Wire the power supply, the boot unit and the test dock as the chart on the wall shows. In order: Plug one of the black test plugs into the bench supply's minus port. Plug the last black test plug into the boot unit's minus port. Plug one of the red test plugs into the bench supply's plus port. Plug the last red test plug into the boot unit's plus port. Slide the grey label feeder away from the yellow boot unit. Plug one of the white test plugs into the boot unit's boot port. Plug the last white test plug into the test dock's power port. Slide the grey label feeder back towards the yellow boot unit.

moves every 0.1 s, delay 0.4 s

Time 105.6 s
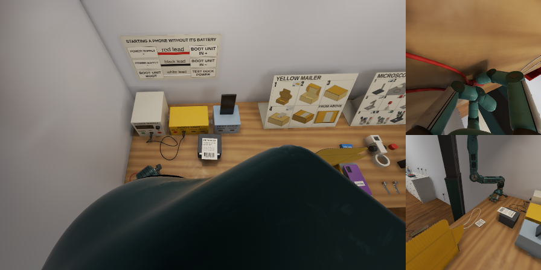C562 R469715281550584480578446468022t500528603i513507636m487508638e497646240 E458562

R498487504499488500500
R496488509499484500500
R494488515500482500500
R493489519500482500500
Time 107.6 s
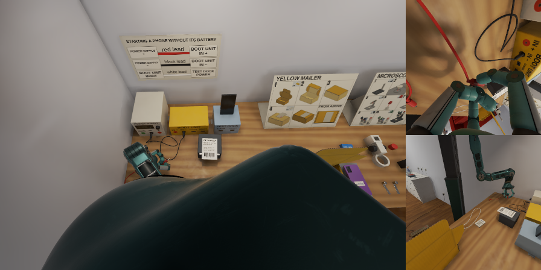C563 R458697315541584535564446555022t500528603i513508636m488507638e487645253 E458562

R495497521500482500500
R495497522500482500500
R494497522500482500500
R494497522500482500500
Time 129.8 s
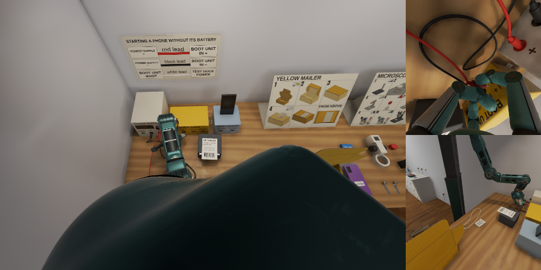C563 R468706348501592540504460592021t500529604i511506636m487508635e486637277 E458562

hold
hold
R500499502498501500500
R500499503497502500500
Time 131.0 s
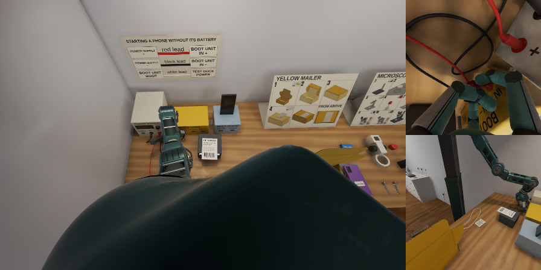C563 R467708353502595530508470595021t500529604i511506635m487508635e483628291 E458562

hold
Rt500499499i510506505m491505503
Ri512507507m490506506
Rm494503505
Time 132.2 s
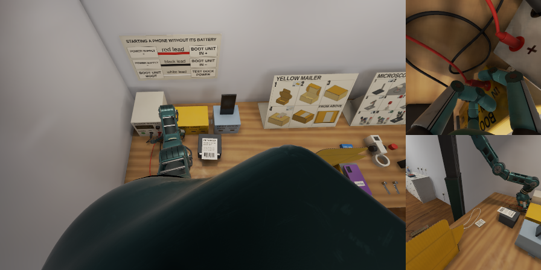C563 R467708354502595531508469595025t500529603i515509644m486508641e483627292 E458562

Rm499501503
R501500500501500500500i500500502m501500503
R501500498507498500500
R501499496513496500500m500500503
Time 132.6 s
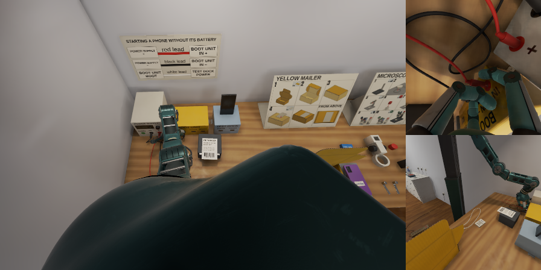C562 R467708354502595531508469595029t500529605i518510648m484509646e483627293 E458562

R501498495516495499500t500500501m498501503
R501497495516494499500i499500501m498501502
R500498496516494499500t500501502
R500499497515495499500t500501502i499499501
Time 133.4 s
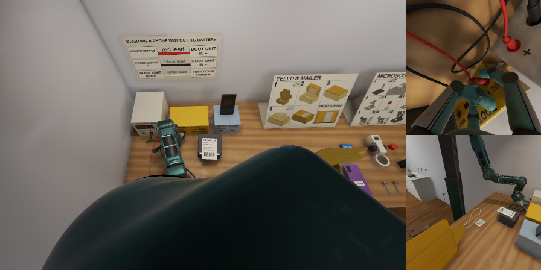C562 R467706353499581558498442581030t500529605i518510651m482510652e487639273 E458562

Ri493496501m507496501
Ri486492493m514492493
Ri486492492m514492492
Ri486492492m514492492
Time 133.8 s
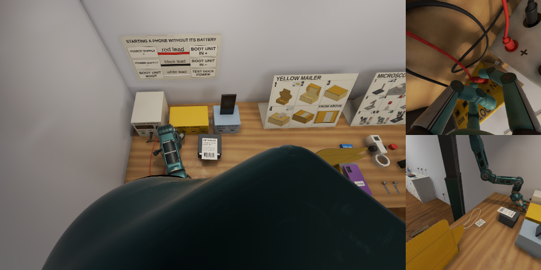C563 R467706352497578563497437578030t500530606i517510652m482510653e488641268 E458562

Ri487492492m513492492
Ri487492492
Rt500499498
hold
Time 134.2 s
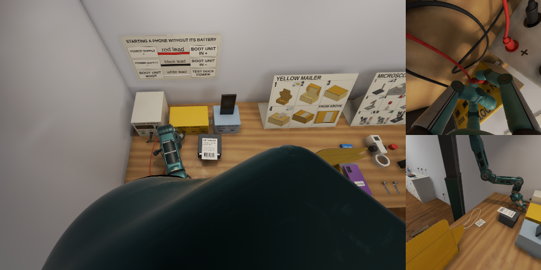C563 R467706352497578563497437578021t500530606i511506650m488507651e488641268 E458562

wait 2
R500499500
R500498500
R500499501
R500500503
R500499505
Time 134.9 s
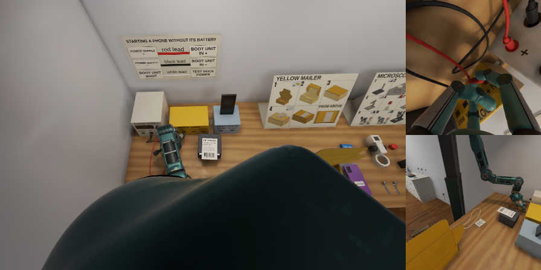C563 R467706352497578563497437578020t500529604i511506650m488507651e488641268 E458562

R500499505
R500499506
R500500506
R499500506
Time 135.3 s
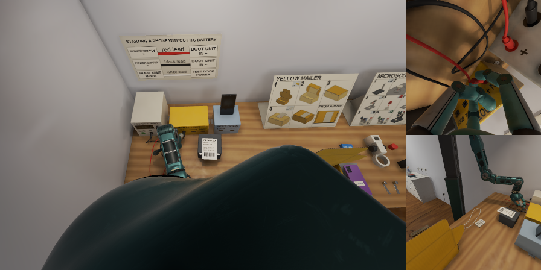C562 R467706353497578563497437578020t500529605i511506650m488507651e488641268 E458562

R499499508
R499498509
R499498509
R499498509
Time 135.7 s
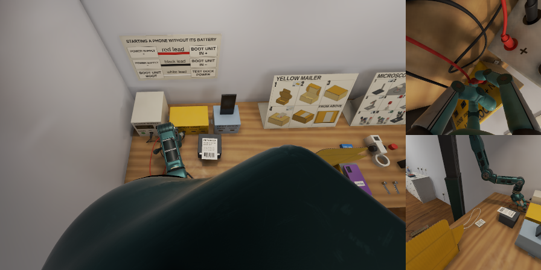C562 R467706354497578562497437578020t500529604i511506650m488507651e488640270 E458562

Rt500501501
Rt500500498
hold
hold
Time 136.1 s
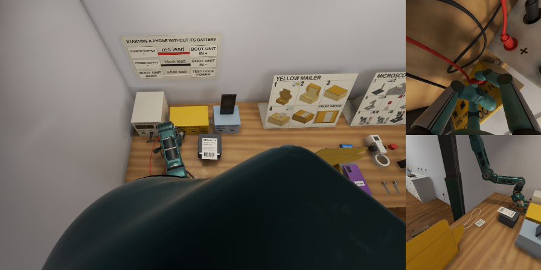C562 R467706356498578562497438578020t500529604i510506650m488507651e487640272 E458562

R500498501
R500498497t500500501
R500499497
R500499497
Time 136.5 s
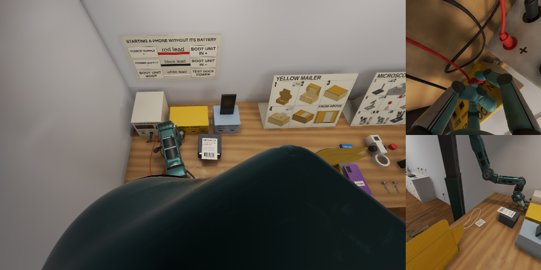C562 R467706356498578562497438578020t500529603i511506650m488507651e487640272 E458562

hold
hold
R500499498
hold
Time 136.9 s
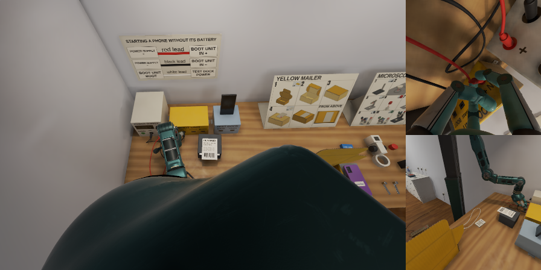C563 R467706355497578563497437578020t500529603i511506650m488507651e488640269 E458562

hold
Rt500500499i506504499m494504499
hold
Rt500500501i506504499m494504499
Ri508505500m493504500
Ri504502502m497502502
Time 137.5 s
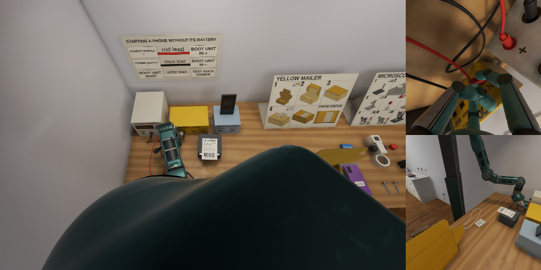C563 R467706355497578563497437578020t500529604i511506650m488507651e488640270 E458562

Rt500500501m500500502
Rt500501502i499499503
Rm502499501
hold
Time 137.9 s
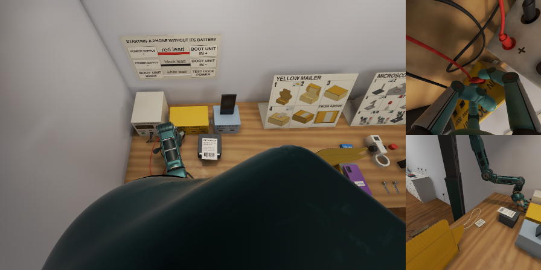C562 R467705355497578563497437578031t500529604i518510649m481511650e488640270 E458562

hold
R500498500
R500491500e500491500
R500483500e500482500
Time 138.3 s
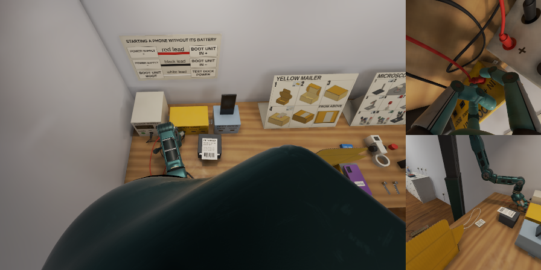C563 R467705355497578563497437578033t500530606i520511652m481511652e488640270 E458562

R500479500e500478500
R500481499e500479500
R500486500e500485500
hold
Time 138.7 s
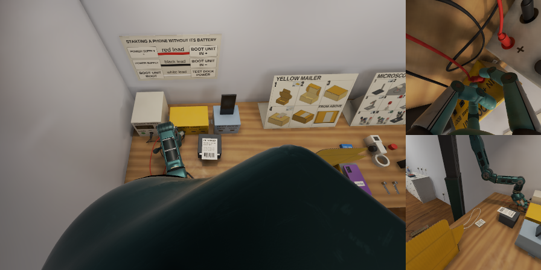C563 R467705354497578563497437578032t500530606i519511653m481511652e488640269 E458562

hold
hold
hold
R507494496498500500500
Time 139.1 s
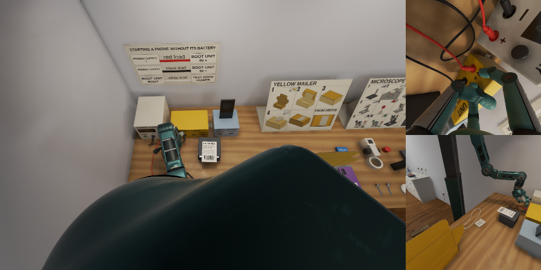C562 R467705355497578563497437578033t500530606i519511653m481511652e487640270 E458562

R516489493496501500500
R528489494495501499500
R538491497494501499500
R542493501494501500500
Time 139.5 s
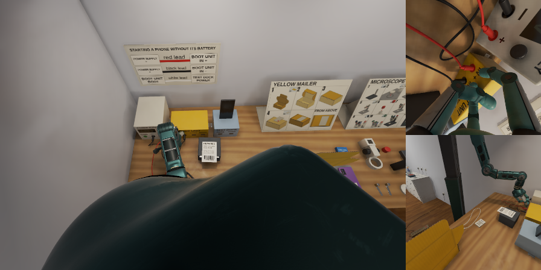C563 R467705355497578563497437578032t500530606i519511653m481511652e488640270 E458562

R543494503494502500500
R543495504494502499500
R543495504494502499500
R544497505494502500500
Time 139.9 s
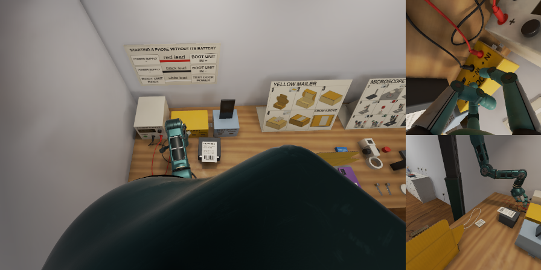C562 R478701352499582557498443582033t500530606i519511653m481511652e491641269 E458562

R543500505494501500500
R534502505495501499500
R523504504496501499500
R511503502
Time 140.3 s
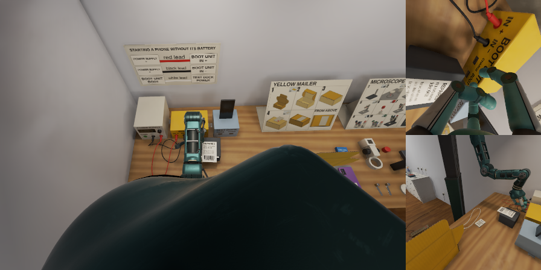C563 R498699353500587549499451587033t500530606i519511653m481511652e497639274 E458562

hold
hold
hold
hold
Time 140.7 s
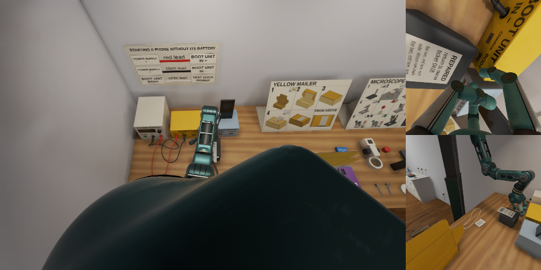C563 R512700355500591542501457591033t500530606i519511653m481511652e502635281 E458562

R499508502
R498516503
R498518502
R499516501
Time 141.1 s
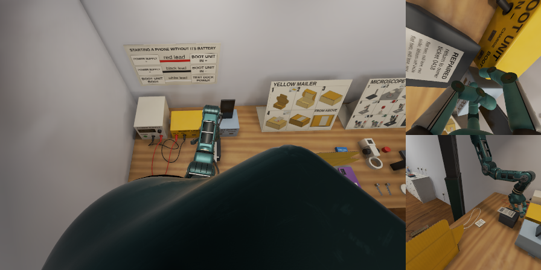C562 R513700355501591542501458591033t500530606i519511653m481511652e503635282 E458562

R500511500
R500506498
R500503495
R500500493
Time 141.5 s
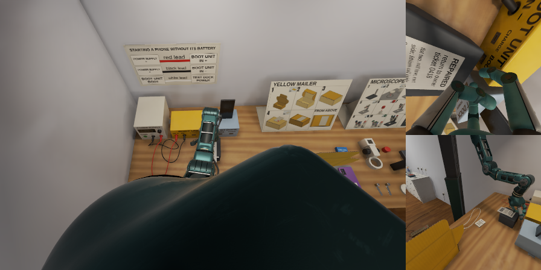C563 R513706356501591542501458591032t500530606i519511653m481511652e503634283 E458562

R500499491
R500500490
hold
hold
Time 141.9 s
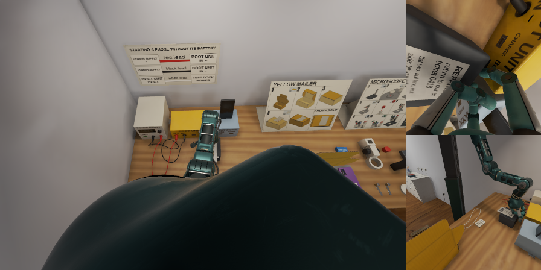C563 R513709355501591542501458591033t500530606i519511653m481511652e503634283 E458562

R500500491i497498499
R500500484i496498498m501499499
R500501476i494497497
R501501469i493496495m503498498
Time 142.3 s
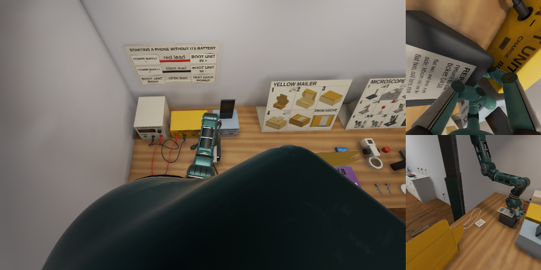C563 R513709353501590543501457590033t500530606i520512653m481511653e503636280 E458562

R501501466i492495496m504497498
R502501465
R503501466
R502501467
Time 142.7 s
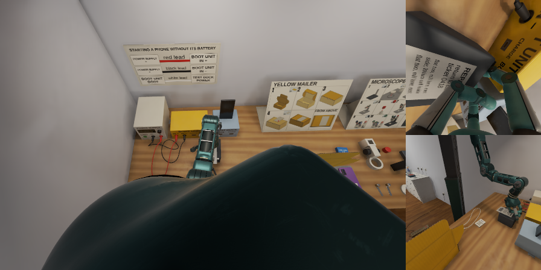C563 R513708348501590543501457590035t500530606i521512653m480512653e502638274 E458562

R502501468
R501501471
R501501474
R500501477
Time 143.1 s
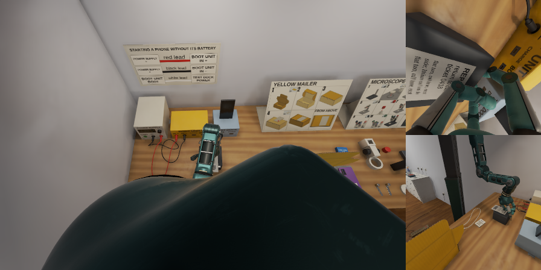C563 R514709338501590543501457590034t500530606i520511653m480512653e501642264 E458562

R500501482
R500500488
R500498494
R500495499
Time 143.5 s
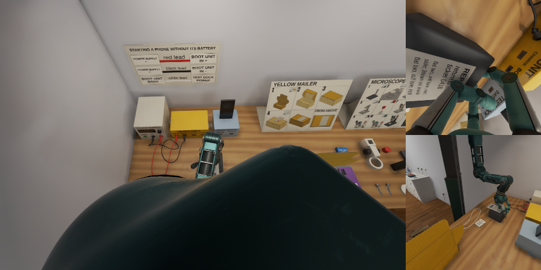C563 R514709329501590543501457590034t500530606i520511653m480512653e500645255 E458562

R500490501502500500500
R500485502506500500500i501501501m501499500
R500481500510500500500i505503503
R500480498512500500500i506504503m498501501
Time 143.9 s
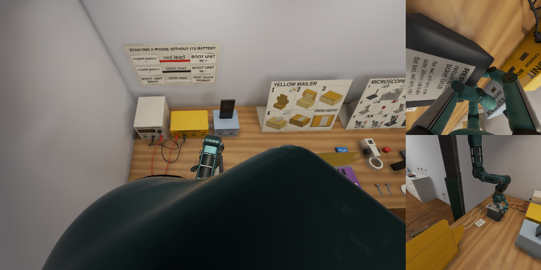C563 R514708326501590543501457590034t500530606i519511652m480512653e499645253 E458562

R499487498508500500500i502501500
R500505501497500500500
Ri498499499
hold
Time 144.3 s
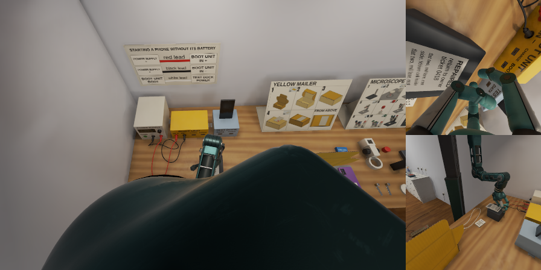C563 R514702328501587550501450587031t500530606i518510652m482510652e499645250 E458562

hold
hold
R499495498503500500500
R499491499505500500500
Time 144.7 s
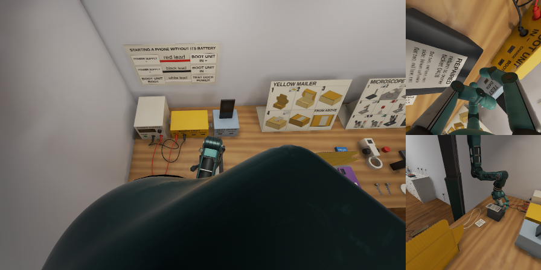C562 R514701328501586552501448586033t500530606i520511653m481511653e499646249 E458562

R500493500504500500500
hold
hold
R508501495500507500500t500489511i513507498m487507498
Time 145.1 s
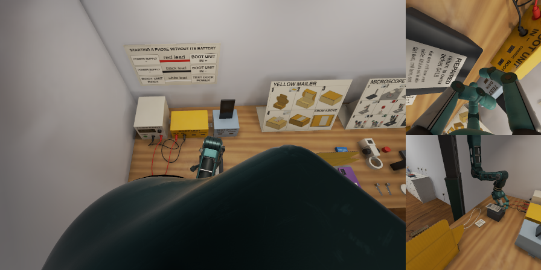C562 R514701327501585553501447585032t500530606i519511652m481511653e498646248 E458562

R518502490501514500500t500463527i512507489m488507489
R528503485501517500500t500453528i507504484m493504484
R535505481501518500500i501501487m499500487
R539506479501519499500i495497494m505497494
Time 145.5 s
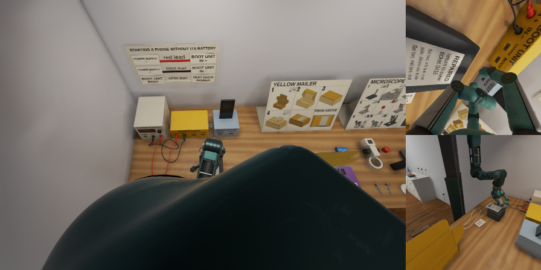C563 R514699327501583556501444583032t500530606i519511652m481511653e498646246 E458562

R540505479501519499500i492495498m508495498
R540505479501519499500t500499500i497498499m503498499
R539506479500520499500t500503498i497499497m503498497
R538505479500520499500t500508495i494496494m506496494
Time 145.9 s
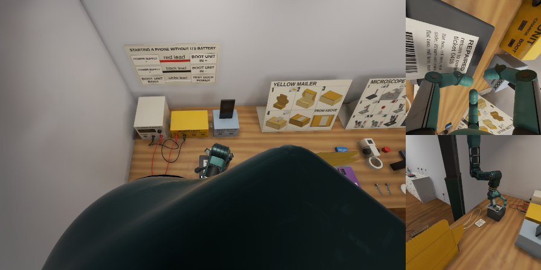C562 R526700321514582555520443580034t500486635i527515638m473516638e497646242 E458562

R538504479501519499500t500499501i499499501m501499501
R538505479501519499500i499499503m501499503
R539506479500519499500t500495503i499500504m501500504
R540506479500519499500t500499500i500500501m500500501
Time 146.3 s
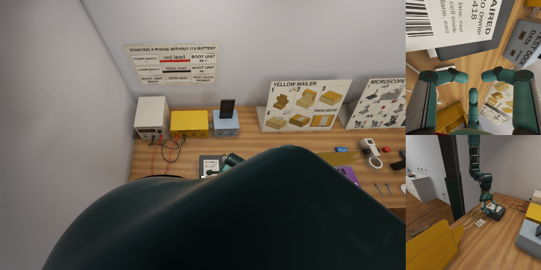C563 R544703312530581550542442570029t500482636i521512635m479512636e497646241 E458562

R540507479500519499500t500506496i493496495m507496495
R539508480500519499500t500499500i498499500m502499500
R538508481500520499500t500501500i497498499m503498499
R535508481500520499500t500497502i501501502m498501502
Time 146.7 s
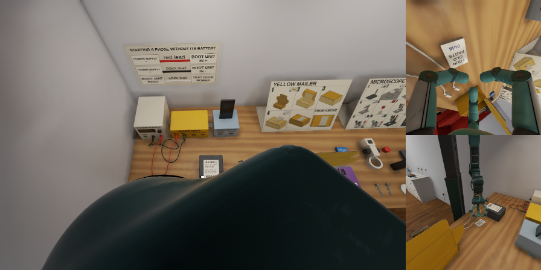C562 R562705302544581540560441554025t500481637i519511636m481511636e499646243 E458562

R530508483500518499500
R521507488500515499500
R512506493500511499500
R505504497500506499500
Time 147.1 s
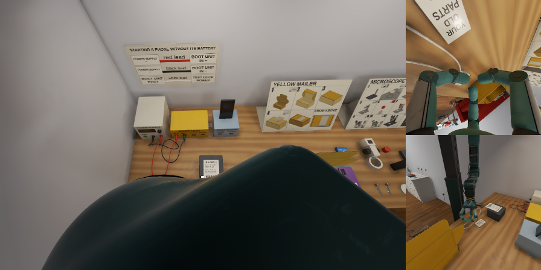C563 R579709293554580526572440534019t500483635i515509635m485509635e506645247 E458562

R501501499
hold
hold
Rt500505506
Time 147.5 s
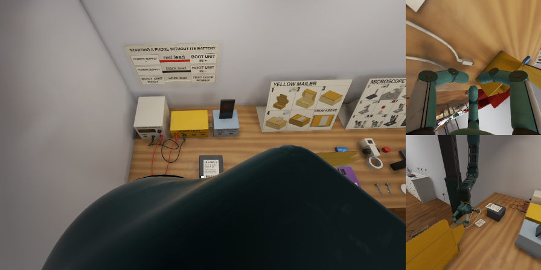C563 R589712287560579513577439516021t500481636i516509636m483510636e512644250 E458562

Rt500506507
Rt500512500
Rt500518490
Rt500518490
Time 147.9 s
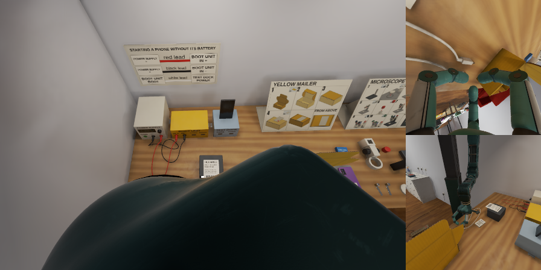C563 R590712287560579512577438515021t500481637i516509636m483510636e512644250 E458562

Rt500517488
Rt500515487
Rt500515486
Rt500513486
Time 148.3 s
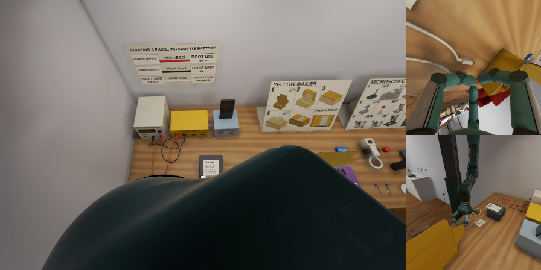C563 R590712287560579512577438515010t500498635i516509636m483510636e512644250 E458562

Rt500512487
Rt500509489
Rt500506493
R500501499499500500500
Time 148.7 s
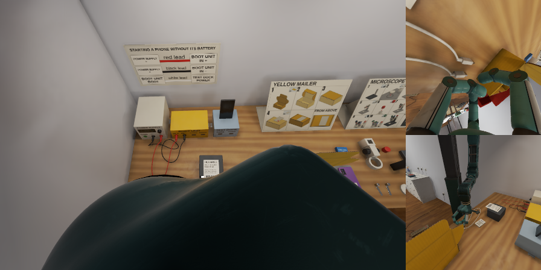C563 R590712287560579512577438515021t500518620i516509636m483510636e512644250 E458562

R499506496496499499500
R498512494494498499500
R498517494494498499500
R499518495495498499500
